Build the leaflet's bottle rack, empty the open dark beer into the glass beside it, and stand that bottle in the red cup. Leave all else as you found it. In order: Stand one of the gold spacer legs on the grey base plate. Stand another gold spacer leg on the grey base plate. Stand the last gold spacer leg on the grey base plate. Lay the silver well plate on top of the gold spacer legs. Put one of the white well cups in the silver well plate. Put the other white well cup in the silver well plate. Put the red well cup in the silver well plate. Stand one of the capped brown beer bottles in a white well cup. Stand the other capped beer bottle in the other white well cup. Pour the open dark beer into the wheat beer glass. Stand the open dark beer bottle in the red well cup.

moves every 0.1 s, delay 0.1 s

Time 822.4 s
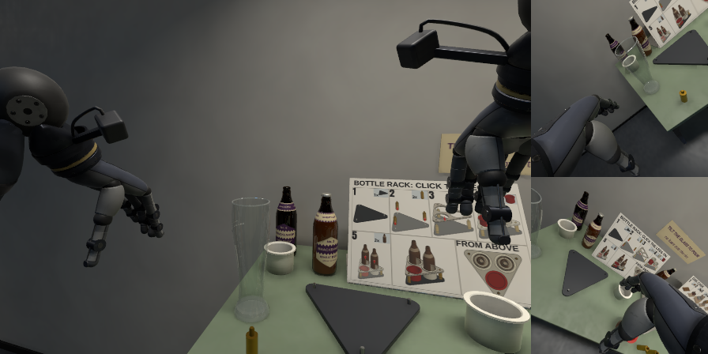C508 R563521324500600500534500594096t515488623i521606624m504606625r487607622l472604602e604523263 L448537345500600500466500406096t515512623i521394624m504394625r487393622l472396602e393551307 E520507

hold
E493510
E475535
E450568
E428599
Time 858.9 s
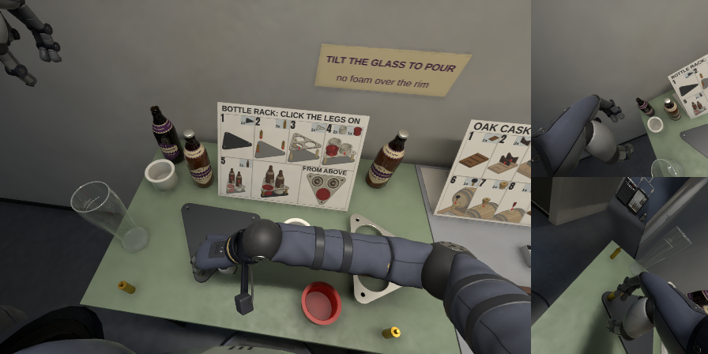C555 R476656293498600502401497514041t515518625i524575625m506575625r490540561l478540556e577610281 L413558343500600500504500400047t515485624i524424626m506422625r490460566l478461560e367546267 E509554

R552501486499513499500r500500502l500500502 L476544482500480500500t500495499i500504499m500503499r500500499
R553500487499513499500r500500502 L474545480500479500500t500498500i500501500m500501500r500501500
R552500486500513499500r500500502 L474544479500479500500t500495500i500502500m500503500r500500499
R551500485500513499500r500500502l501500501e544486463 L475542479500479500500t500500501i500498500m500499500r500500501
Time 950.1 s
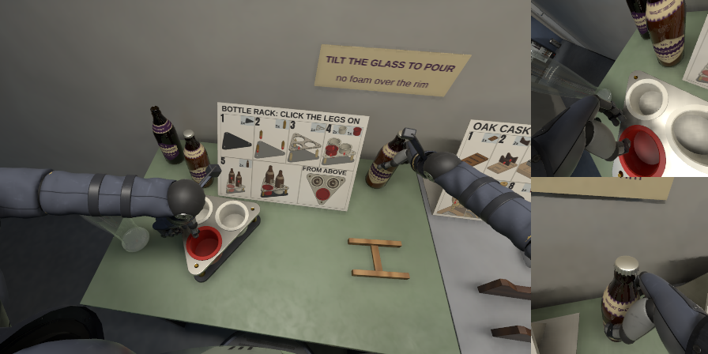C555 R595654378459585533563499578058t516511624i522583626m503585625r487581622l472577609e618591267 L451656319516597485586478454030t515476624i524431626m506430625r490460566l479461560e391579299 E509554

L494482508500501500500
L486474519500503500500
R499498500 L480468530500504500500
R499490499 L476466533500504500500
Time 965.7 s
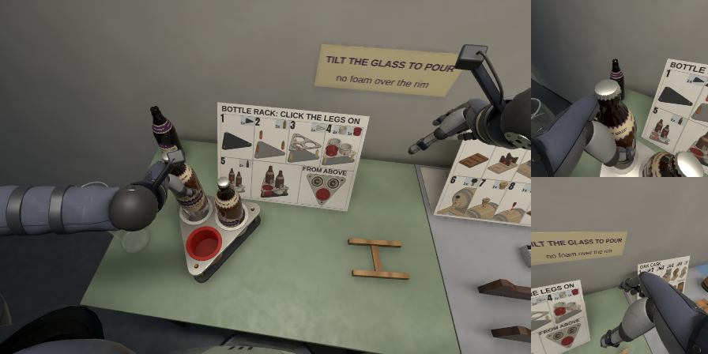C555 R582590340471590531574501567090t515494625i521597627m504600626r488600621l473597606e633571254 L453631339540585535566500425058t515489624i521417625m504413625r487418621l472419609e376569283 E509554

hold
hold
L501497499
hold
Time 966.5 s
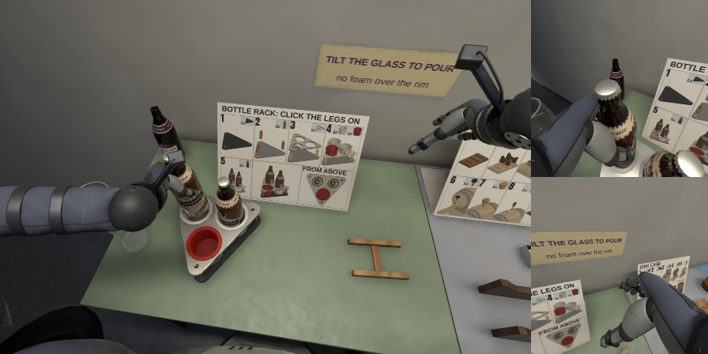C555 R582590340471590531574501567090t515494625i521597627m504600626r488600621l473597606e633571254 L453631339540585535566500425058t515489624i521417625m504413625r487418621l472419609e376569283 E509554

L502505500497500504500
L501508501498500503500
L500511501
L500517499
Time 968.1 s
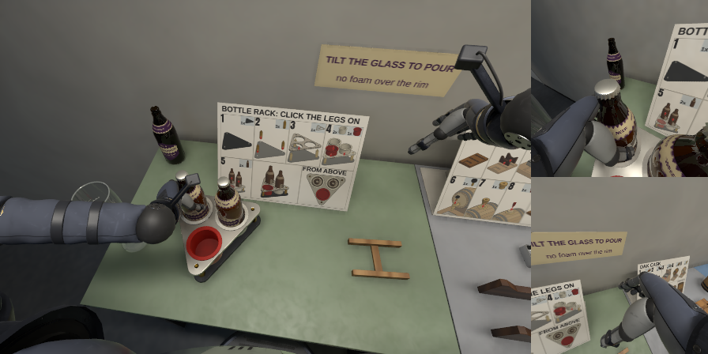C555 R582590340471590531574500567090t515494625i521597627m504600626r488600621l473597606e633571254 L453650340537587532566500425058t516489624i521417625m504413625r487418621l472419609e381578287 E509554

Lt500492500i500505500m500503500r500501500
Lt500501500i500499500m500499500r500499500l500499500
Lt500502500i500498500m500498500r500498500l500497500
Lt500503500i500497500m500497500r500497500l500496500
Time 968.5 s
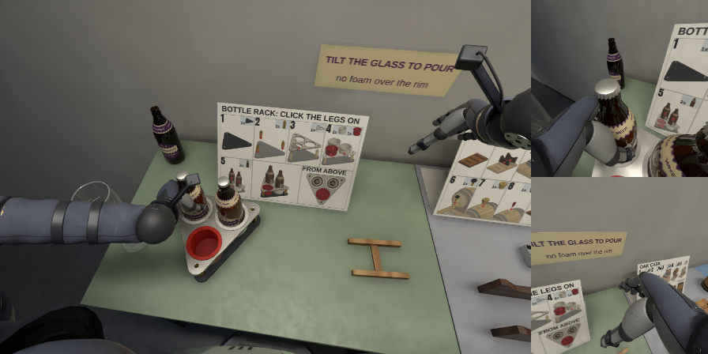C555 R582590340471590531574500567090t515494625i521597627m504600626r488600621l473597606e633571254 L453650340537587532566500425062t516490625i521415625m504412625r487417621l472419609e381578287 E509554

Lt500504500i500496500m500496500r500496500
Lt499513499i500489500m500489500r500489500l501490498
L500500500t499514499i499489500m500487500r500486500l501487497
Lt499510500i499491500m500492500
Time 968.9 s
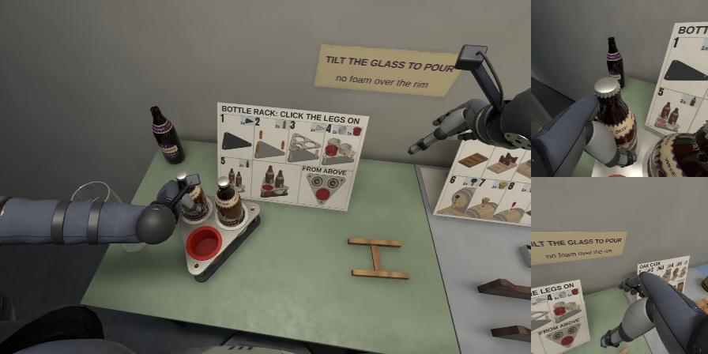C555 R582590340471590531574500567090t515494625i521597627m504600626r488600621l473597606e633571254 L453651340537587532566500425079t516499624i521406626m503403625r487408622l472409608e381578287 E509554

Li500496500m501500500l500494497
hold
hold
Lm500501500
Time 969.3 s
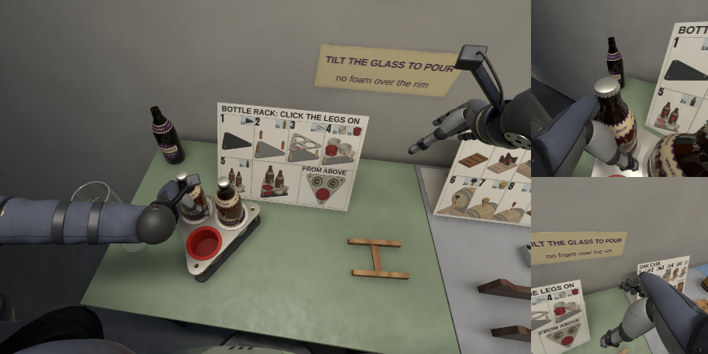C555 R582590340471590531574500567090t515494625i521597627m504600626r488600621l473597606e633571254 L453651340537587532566500425091t515506624i521400625m504400625r487400621l473404606e381578287 E509554

hold
L499498499
L496492497
L492483493
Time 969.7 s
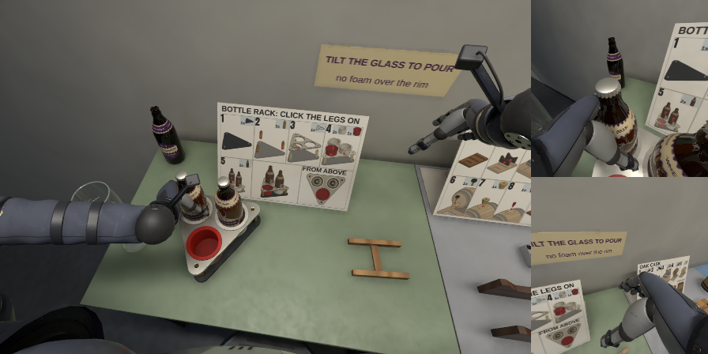C555 R582590340471590531574500567090t515494625i521597627m504600626r488600621l473597606e633571254 L453650339537587532566500425091t515506624i521400625m504401625r487400621l473404606e381578287 E509554

L488473489
L485465487
L483461487
L482461491
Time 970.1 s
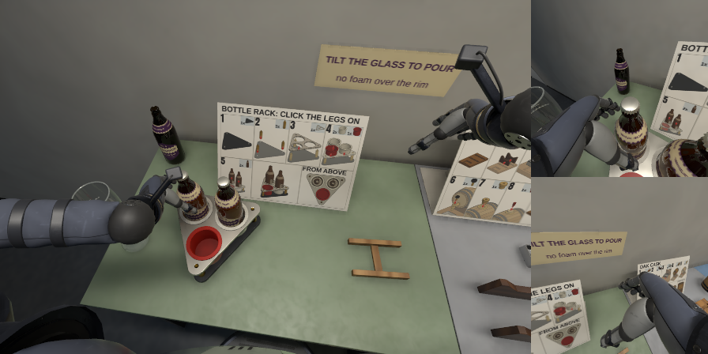C555 R582590340471590531574501567090t515494625i521597627m504600626r488600621l473597606e633571254 L447637335537587532566500425091t515506624i521400625m504401625r487400621l473404606e375570281 E509554

L480461502500499500500
L476464513500498500500
L470471523500496500500
L464479530500493500500
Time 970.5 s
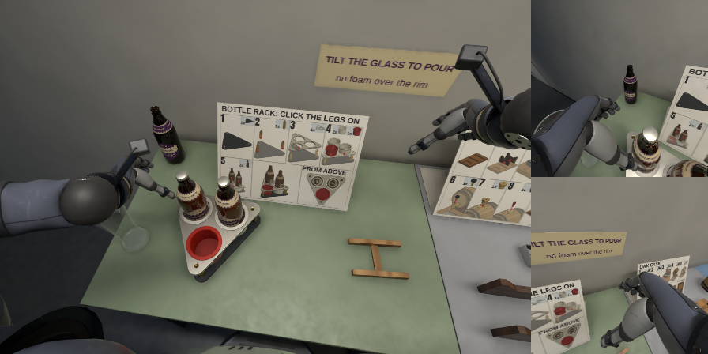C555 R582590340471590532574500567090t515494625i521597627m504600626r488600621l473597606e633571255 L437621337536587533568500426091t515506624i521400625m504401625r487400621l473404606e368558270 E509554

L459486529500489500500
L455491526500487500500
L455492526500487500500
L457490527500486500500
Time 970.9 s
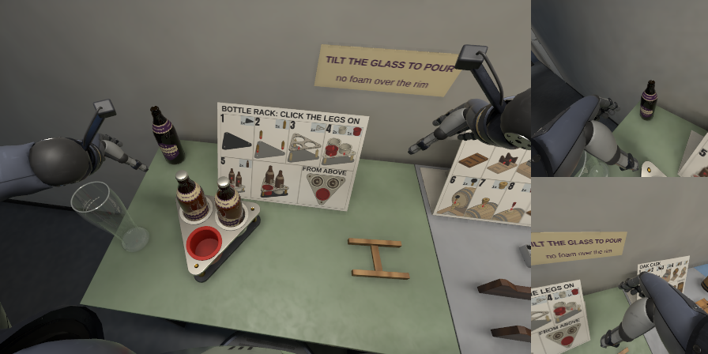C555 R582590340471590531574500567090t515494625i521597627m504600626r488600621l473597606e633571254 L419615350530587538579500439091t515506624i521400625m504401625r487400621l473404606e366553264 E509554

L457490528500486500500
L456490529501487501500
L458483527501488501500
L461476524500489500500
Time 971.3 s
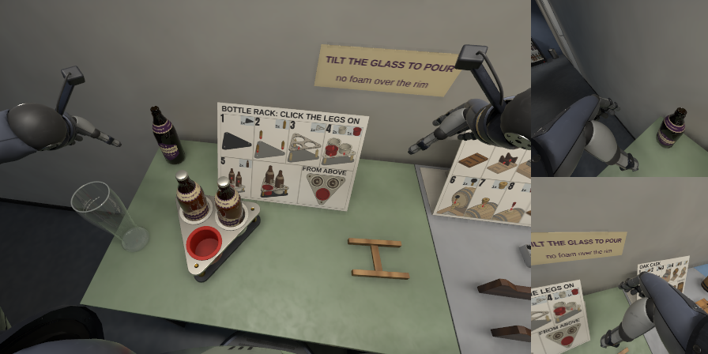C555 R582590340471590532574500567090t515494625i521597627m504600626r488600621l473597606e633571254 L399610362522587544590500455091t515506624i521400625m504401625r487400621l473404606e366552265 E509554

L466468519500492500500
L472463514500495501500
L482467508
L491476503
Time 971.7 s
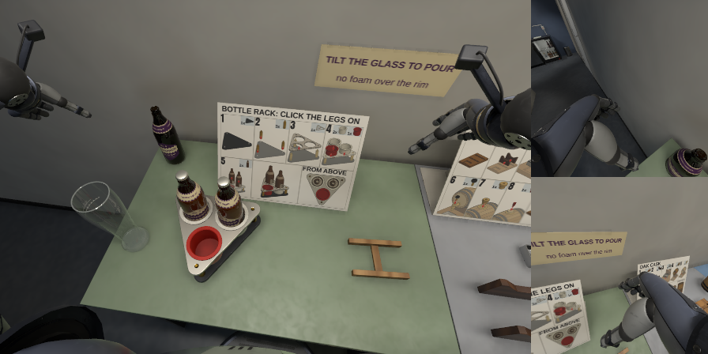C555 R582590340471590531574500567090t515494625i521597627m504600626r488600621l473597606e633571254 L385596370517587545594500465091t515506624i521400625m504401625r487400621l473404606e367551266 E509554

L496487501
hold
hold
hold
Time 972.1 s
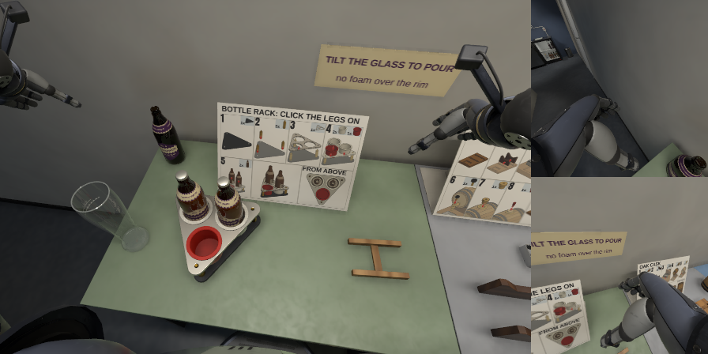C555 R582590340471590531574500567090t515494625i521597627m504600626r488600621l473597606e633571254 L384591371517588545594500465091t515506624i521400625m504401625r487400621l473404606e367551266 E509554

hold
hold
hold
hold
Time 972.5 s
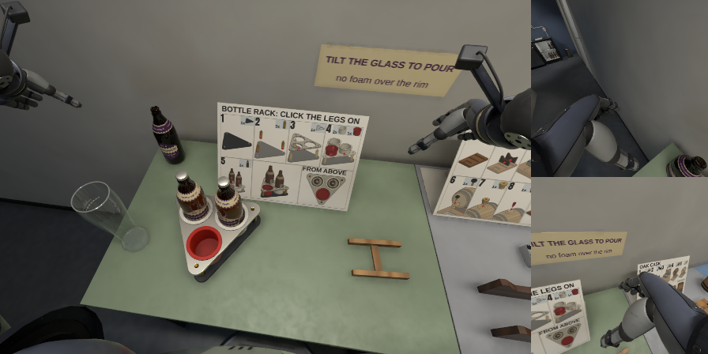C555 R582590340471590531574500567090t515494625i521597627m504600626r488600621l473597606e633571254 L384592371517588545594500465091t515506624i521400625m504401625r487400621l473404606e367551266 E509554

hold
B498500504
L500500500 B492500515
B484500531
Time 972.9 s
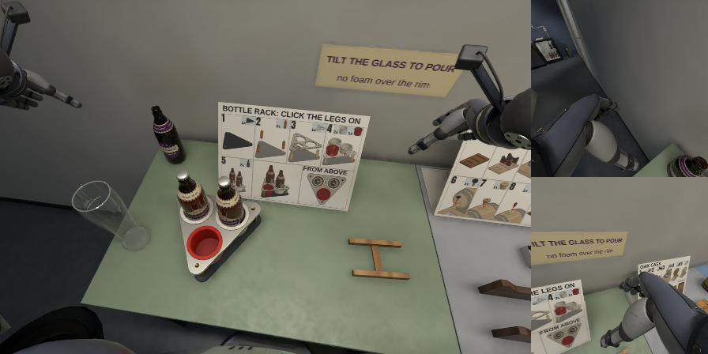C555 R582591340471590531574501567090t515494625i521597627m504600626r488600621l473597606e633571254 L384592371517588545594500465091t515506624i521400625m504401625r487400621l473404606e367551266 E509554

R497498497 L497499496 B477499546
L495499494501499499500 B471498558
B467498565
R499499498 B465498566
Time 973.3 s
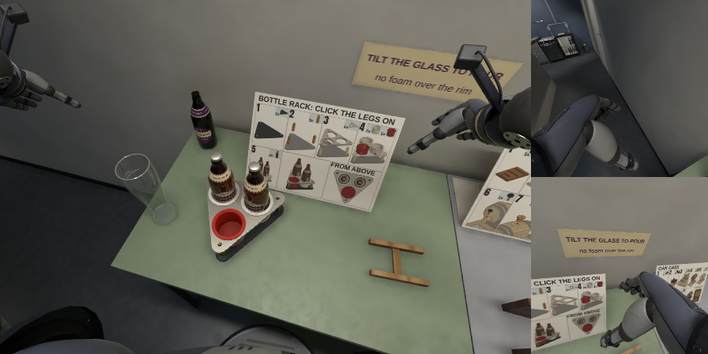C555 R581590340471590531574501567090t515494625i521597627m504600626r488600621l473597606e634571253 L383592370517587546594500466091t515506624i521400625m504401625r487400621l473404606e368551270 E509554

L502499499 B466498566
B468498561
B473499551
B480499538
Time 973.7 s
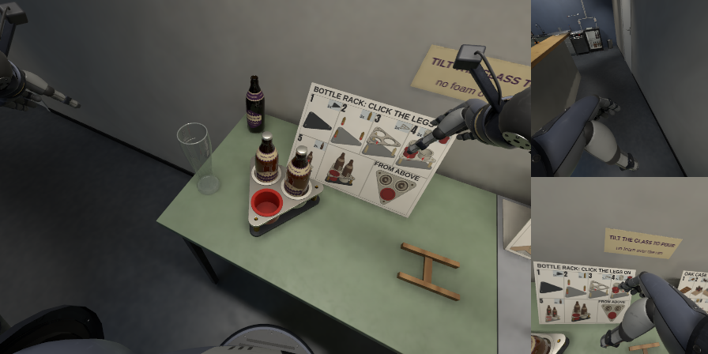C555 R581590340471590532574500567090t515494625i521597627m504600626r488600621l473597606e634571254 L383592370517587546594500466091t515506624i521400625m504401625r487400621l473404606e368551270 E509554

L502500503 B488499524
R503501503 L503501505 B497500510
R504502503 L504501505 B510500508
B525500519
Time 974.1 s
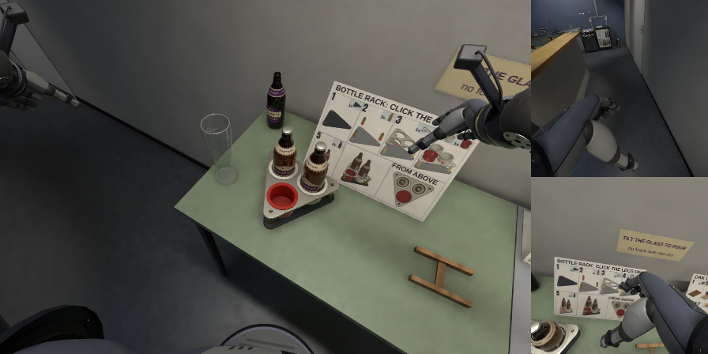C555 R582590341471590532574500567090t515494625i521597627m504600626r488600621l473597606e634571255 L384592371517587546594500466091t515506624i521400625m504401625r487400621l473404606e367551266 E509554

B539501532
R497502507 B549502542
L496504505 B555502547
B557502547
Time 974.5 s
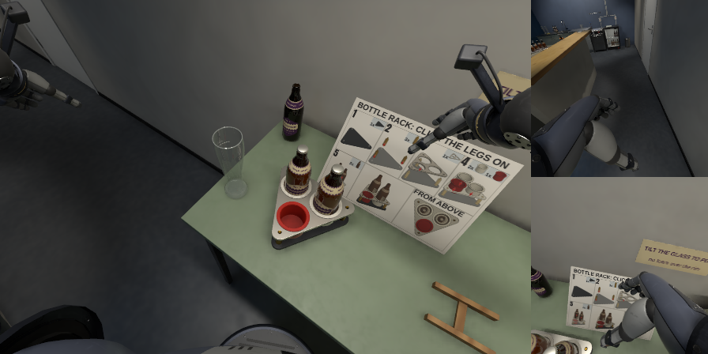C555 R581590341471590532574500567090t515494625i521597627m504600626r488600621l473597606e633571250 L383591371517587546594500466091t515506624i521400625m504401625r487400621l473404606e366551266 E509554

B554502544
R501499497 B547502539
B536501530
B522501517
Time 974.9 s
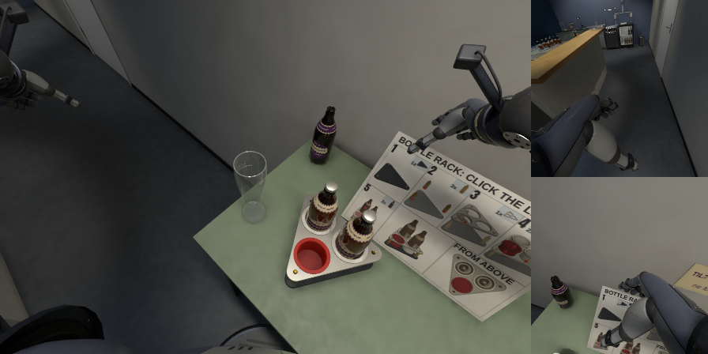C555 R581591340471590531574501567090t515494625i521597627m504600626r488600621l473597606e633571250 L383592370517587546594500466091t515506624i521400625m504401625r487400621l473404606e367551264 E509554

R501498494 L501498496 B508500506
L501497495
hold
R500499498501500500500
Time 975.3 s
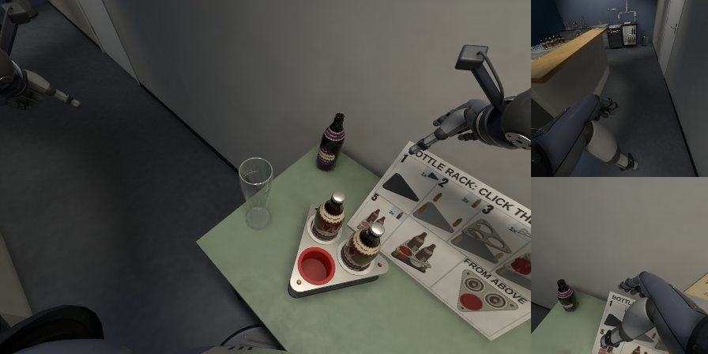C555 R582590340471590531574500567090t515494625i521597627m504600626r488600621l473597606e633571254 L384592371517587546594500466091t515506624i521400625m504401625r487400621l473404606e367551266 E509554

hold
hold
hold
hold
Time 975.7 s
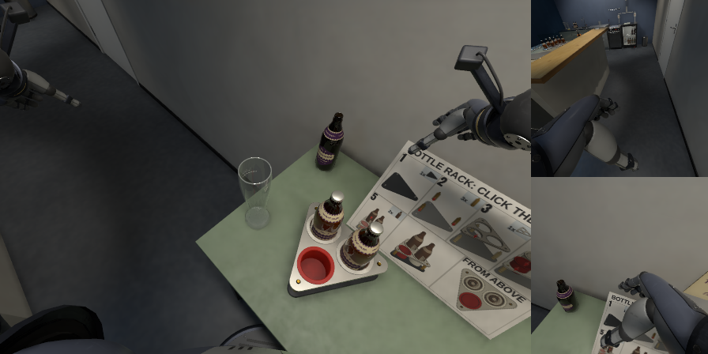C555 R582590340471590532574500567090t515494625i521597627m504600626r488600621l473597606e633571254 L384592371517587546594500466091t515506624i521400625m504401625r487400621l473404606e367551265 E509554

hold
hold
E496500
E476500
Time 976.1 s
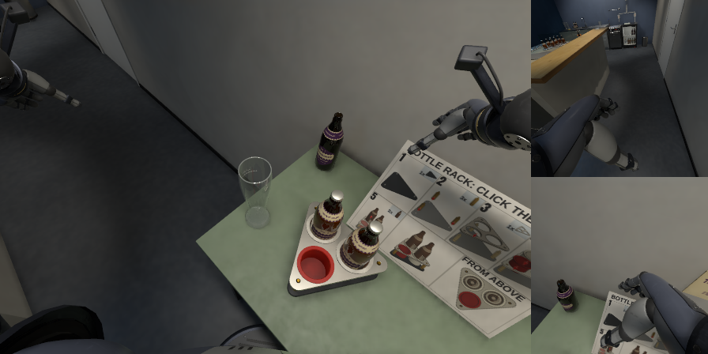C555 R581590340471590532574500567090t515494625i521597627m504600626r488600621l473597606e633571255 L384592371517587546594500466091t515506624i521400625m504401625r487400621l473404606e367551266 E509554

E447500
E419500
E407500
E418500
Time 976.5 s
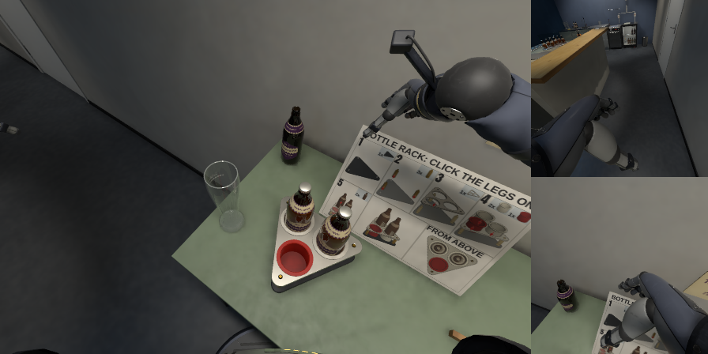C555 R554590356464590524556500583090t515494625i521597627m504600626r488600621l473597606e624571284 L354592339506587549599500489091t515506624i521400625m504401625r487400621l473404606e363551233 E495554

E446500
hold
hold
hold
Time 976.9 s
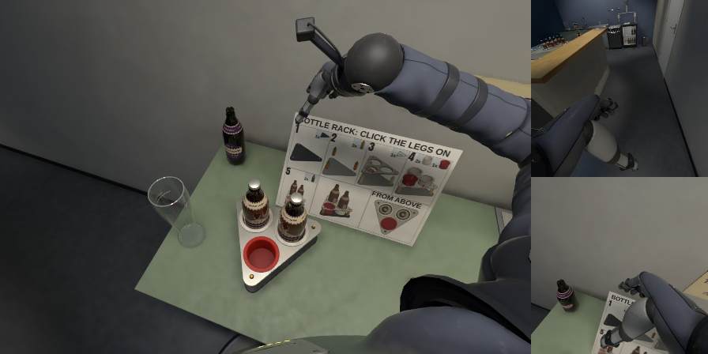C555 R523590365460590515535500593090t515494625i521597627m504600626r488600621l473597606e609571312 L333592302494587548599500512091t515506624i521400625m504401625r487400621l473404606e366551201 E482554

hold
hold
hold
R492504504500501500500 L499509505t500499500r501501500l499497499
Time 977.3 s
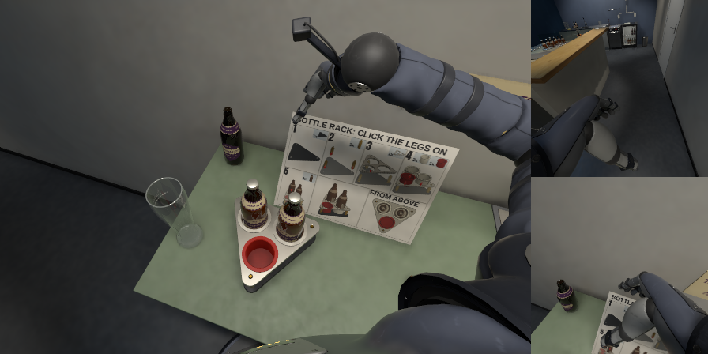C555 R523590365460590515535500594090t515494625i521597627m504600626r488600621l473597606e608571312 L333592301494587548599500513091t515506624i521400625m504401625r487400621l473404606e366551200 E481554

R483509509500502501500 L498519511t500495501i500503500m500502500
R472516517501504501500 L500530522501502499500t500499500i499500500m500501500
R462523523501505501500 L504536530502505498500i500501500
R456525526501505501500 L516533531503512497500
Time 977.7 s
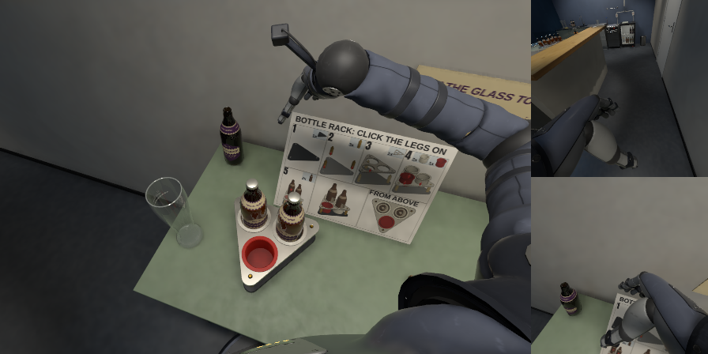C555 R513595370459590517539500592090t515494625i521597627m504600626r488600621l473597606e600575317 L333601308496587549599499511087t515504625i521401625m504402625r488401621l472401605e365554205 E481554

R455525525501505501500 L528524527506518496500
R456526522501505502500e454514514 L537510518507521494500
R458527520501505502500 L542497511508522494500i500499500
R463528521502504501500 L544490508508522494500
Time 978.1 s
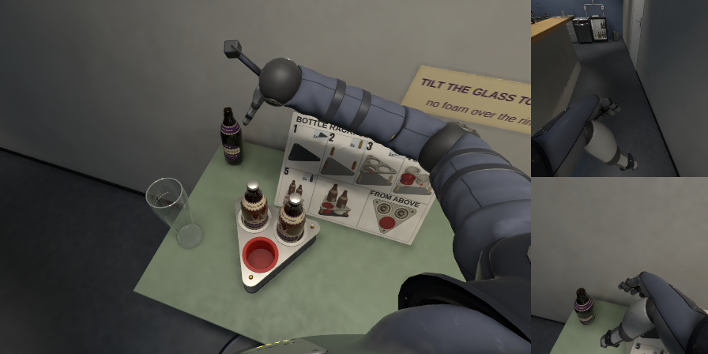C555 R494607381459589520545501589090t515494625i521597627m504600626r488600621l473597606e580584324 L347610318516582555598492483088t515505625i521402626m504402625r488401621l472401605e365557208 E481554

R470531523501504501500 L545488509507523493500
R482536524501504502500 L544489510507523493500
R493539523501504501500 L545491510508523494500
R502532518501503501500e493507497 L546492507508523494500
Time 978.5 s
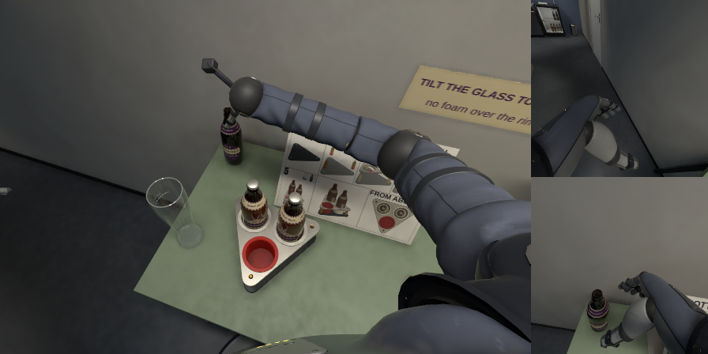C555 R483622391459588524550500586090t515494625i521597627m504600626r488600621l473597606e565589326 L367605323542573553586487451088t515505624i521401626m504402625r488401621l472401605e366555205 E481554

R506521513 L546491506508523493500
R505510507 L546492507508523493500
L545494509508522494500
L545497510507522494500
